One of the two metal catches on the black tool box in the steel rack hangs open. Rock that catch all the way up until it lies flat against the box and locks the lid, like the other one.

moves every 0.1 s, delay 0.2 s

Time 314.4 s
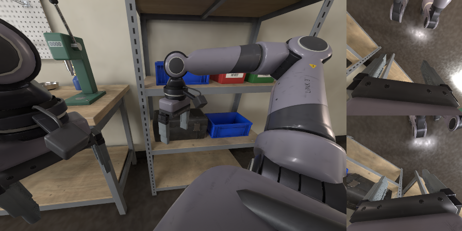C527 R498564331500600500437500422094e570507326 L452559282500600500438500422094e411535231

hold
R500500501
R500501503501500501500
R500502508502500501500
R500504514503500502500
R499505520504500503500
R499507525506500504500e505515507
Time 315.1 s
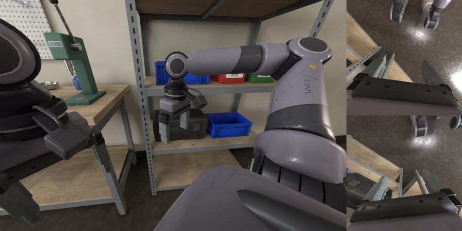C527 R498565333499600502437501422094e571508327 L452559282500600500438500422094e411535231

R500508530507501504500e507518508
R501510535508501504500e508521508
R502512539510500505500e509522507
R503514542511501505500e509525507
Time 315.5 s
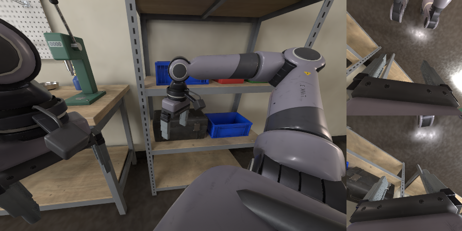C527 R498568342494599509437503422094e573513329 L452559282500600500438500422094e411535231

R505516545512501504500e509528507
R507519547513501503500e508532507
R509522548514501502500e508535507
R510525548515501501500e507537506
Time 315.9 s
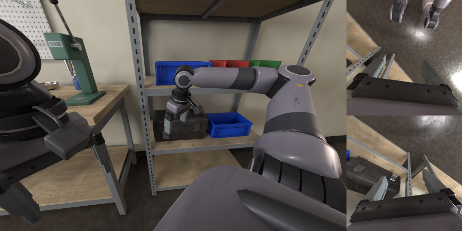C527 R500574362487596526436512424094e577527333 L452559282500600500438500422094e411535231

R512527547515501499500e505539505
R513530545515500498500
R513532542515500496500
R512534538515499495500e500541500 Le500499500
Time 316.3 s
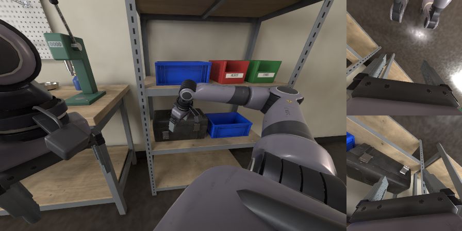C527 R504584379487590542435524428094e579539335 L452559282500600500438500422094e411535231

R511534534516498493500e498550498
R508538528515498493500e495553496
R506536523515497491500e494544494
R503535517515496490500e492543492
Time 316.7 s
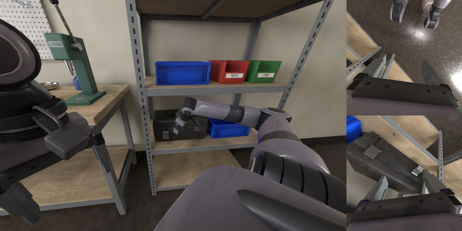C527 R509600397493578562439546435094e579562335 L452559282500600500437500422094e411535231

R499534512514495489500e491542490
R495532507514494489500e489539489
R491530502513493489500e488538487
R488527497512493488500e486536486
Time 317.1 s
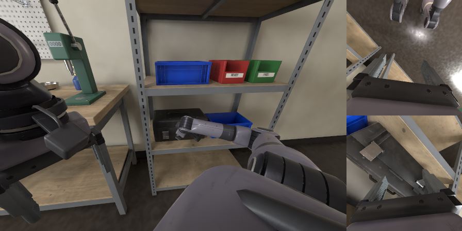C527 R510614404499565576451566443094e575579331 L452559282500600500438500422094e411535231

R484523494512492488500e485533486
R481520492512492488500e485529486
R480517490511492489500e486526486
R479512489511491490500e487523486
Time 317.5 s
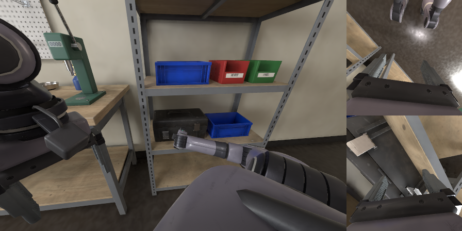C527 R504625402500550586470582452094e569593325 L452559282500600500438500422094e411535231

R478510488510492490500e487520487
R479508487509492491500e488517488
R480505487509493492500e489515490
R483505488507494493500e491512491
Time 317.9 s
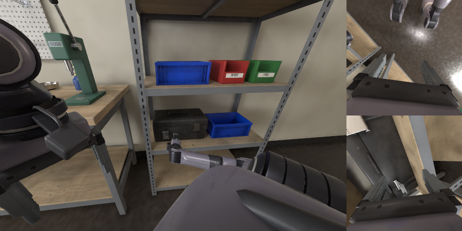C527 R495630398496537593488592462094e563601319 L452559282500600500438500422094e411535231

R484503490506495494500e491510492
R487501491505496496500e493507493
R490501493504497497500e495505495
R494501496502498498500e497503497
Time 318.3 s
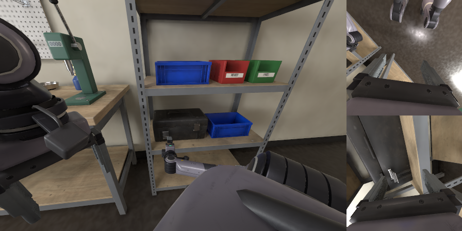C527 R488632393491528595500596472094e560606316 L452559282500600500437500422094e411535231

hold
hold
R500500500500500500460
R500500500500500500460
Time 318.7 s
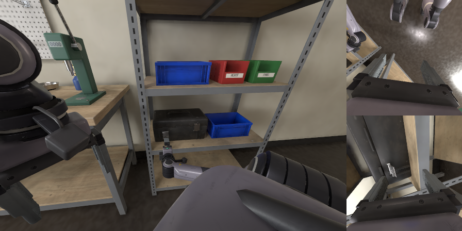C527 R486632391489526596503597474094e559607315 L452559282500600500438500422094e411535231

R500500500500500500460
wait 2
R500500500500500500460
R500500500500500500460
R500500500500500500460
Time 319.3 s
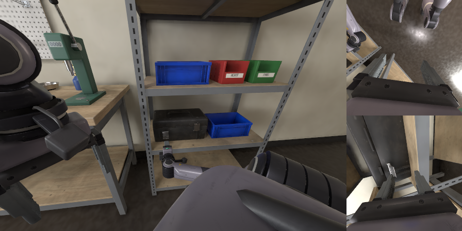C527 R486632391489526596503597474054e559607315 L452559282500600500438500422094e411535231

R500500500500500500460
R500500500500500500460
R500500500500500500482
hold
hold
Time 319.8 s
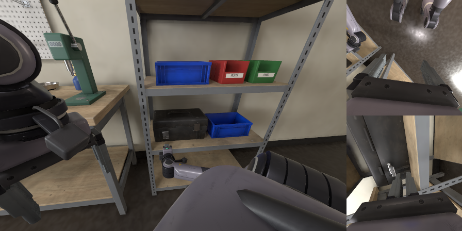C527 R486632391489526596503597474014e559607315 L452559282500600500438500422094e411535231

hold
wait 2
R500500501
R499500503
R499501504
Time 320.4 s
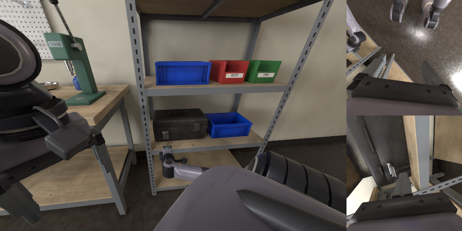C527 R486632392489526596503597474000e559607315 L452559282500600500438500422094e411535231

R499501505
R499500505
R499500506
R499501506
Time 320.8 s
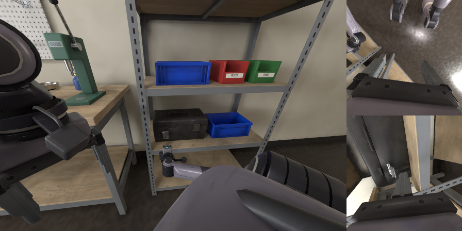C527 R486633393490526596503597474000e558607316 L452559282500600500438500422094e411535231

R499501506
R499501506
R499500506
R499500505
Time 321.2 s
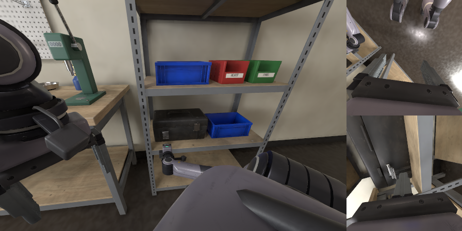C527 R485633396490526596503597474000e557606316 L452559282500600500438500422094e411535231

R499500505
R499501506
R499501506
R499501505
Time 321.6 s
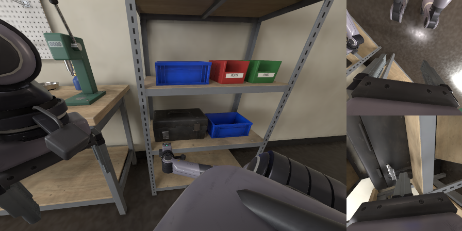C527 R485633398490526596503597474000e556606317 L452559282500600500438500422094e411535231

R499501505
R499501505
R499500506
R499501506
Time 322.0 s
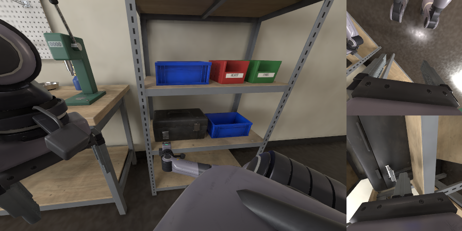C527 R484633401489526596503597474000e555606318 L452559282500600500438500422094e411535231

R499501506
R499500505
R499500505
R499501506
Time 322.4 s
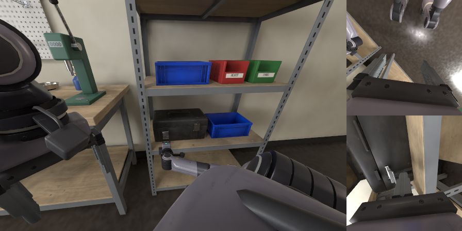C527 R484634403489526596503597474000e553606319 L452559282500600500438500422094e411535231

R499501506
R499500506
R499500505
R499501505
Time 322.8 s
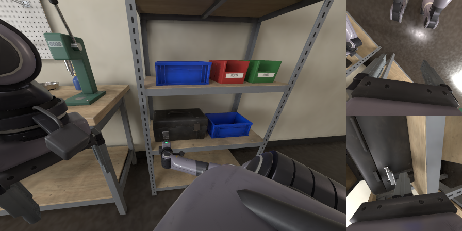C527 R484634406490526596503597474000e552606320 L452559282500600500438500422094e411535231

hold
hold
R500500500
R500499501
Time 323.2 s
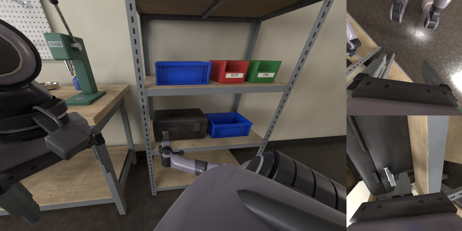C527 R483634407489526596503597474000e551606320 L452559282500600500438500422094e411535231

R500497503
R500495504
R500495504
R500495503
R500495503
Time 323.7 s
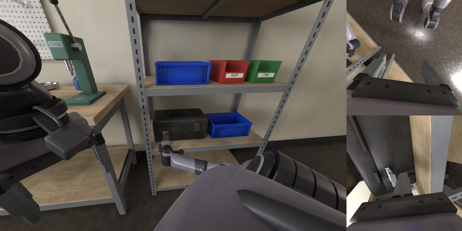C527 R483633408490526596503597474000e551605321 L452559282500600500438500422094e411535231

R500495503
R500494503
R500493503
R500494503
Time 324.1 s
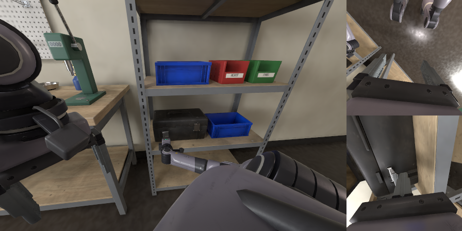C527 R483631409489526596503597474000e551604322 L452559282500600500438500422094e411535231

R500495502
R500495500
R500495499
R500495499
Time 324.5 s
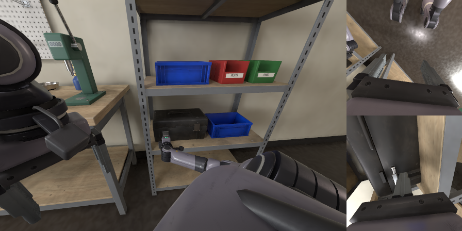C527 R483628410490526596503597474000e551604322 L452559282500600500438500422094e411535231

R500495499
R500495499
R500496499
R500495499
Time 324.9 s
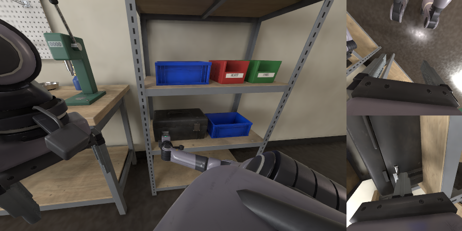C527 R483626410490526596503597474000e552603323 L452559282500600500438500422094e411535231

R500495499
R500495500
R500495500
R500494500
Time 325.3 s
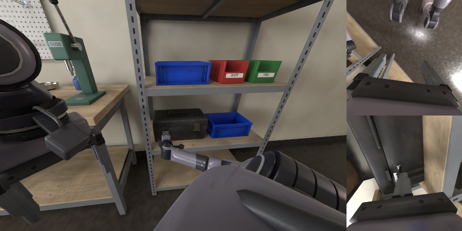C527 R483624409489526596503597474000e552603323 L452559282500600500438500422094e411535231

R500494500
R499495501
R499495502
R500495502
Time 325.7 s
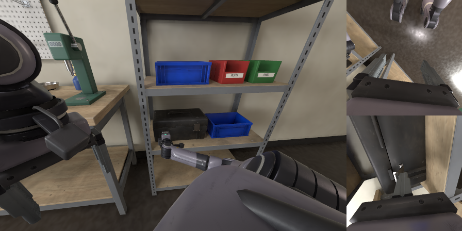C527 R483622409490526596503597474000e553602323 L452559282500600500438500422094e411535231

R500495501
R500495502
R500495502
R500495503
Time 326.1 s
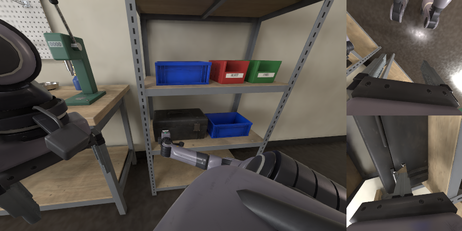C527 R483620410489526596503597474000e553602324 L452559282500600500438500422094e411535231

R500495503
R500495503
R500496503
R500496503
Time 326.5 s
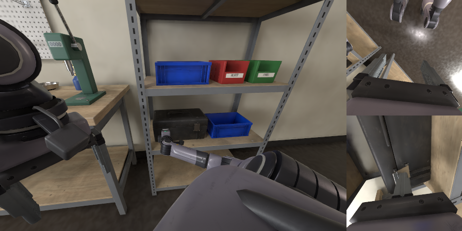C527 R483618411490526596503597474000e553601325 L452559282500600500438500422094e411535231

R500497504
R499496504
R499497504
R499497504
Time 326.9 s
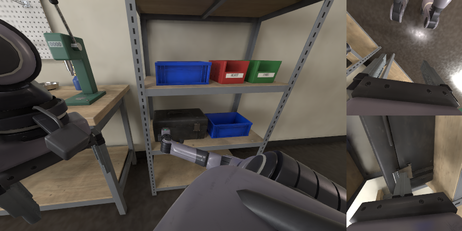C527 R483617413490526596503597474000e552600326 L452559282500600500438500422094e411535231

R500497504
R500497504
R500497504
R500498504
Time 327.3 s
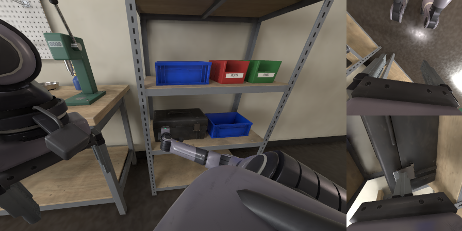C527 R483615414490526596503597474000e552600326 L452559282500600500438500422094e411535231

R500498504
R499498505
R499498505
R499498506
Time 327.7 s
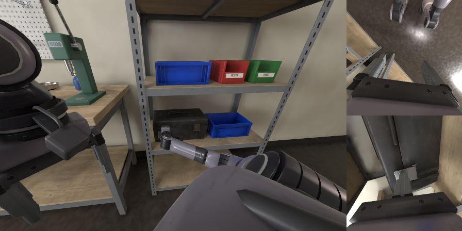C527 R483615416489526596503597474000e551599327 L452559282500600500438500422094e411535231

R500498505
R500499504
R500499502
hold
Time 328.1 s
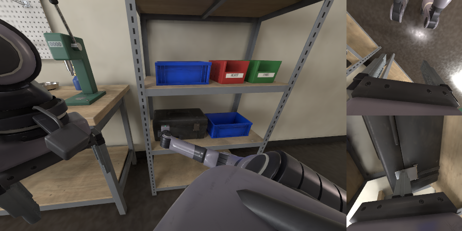C527 R482614418489526596503597474000e550599328 L452559282500600500438500422094e411535231

hold
R501500498
R501500495
R501500491
R501500488
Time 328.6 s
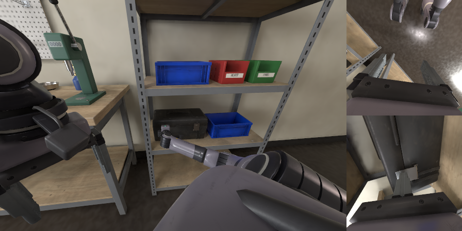C527 R483614417490526596503597474000e550599328 L452559282500600500438500422094e411535231

R502500483
R502500480500500500540
R503500477500500500540
R504500476500500500540e513501495
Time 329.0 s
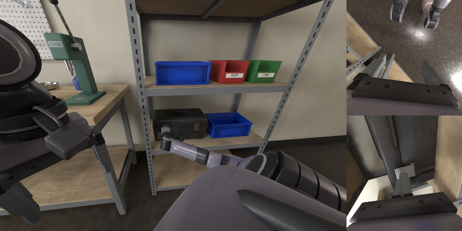C527 R483614410489526596503597474000e554600326 L452559282500600500438500422094e411535231

R504500475500500500540e512501495
R503500475500500500540e510502494
R502500475500500500540e508503493
R502500475500500500516
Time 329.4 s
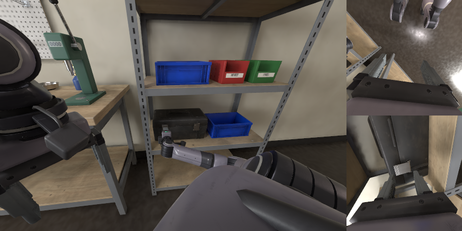C527 R485613400489526596503597474078e559600323 L452559282500600500438500422094e411535231

R502500476
R502500478
R502501482
R501501485
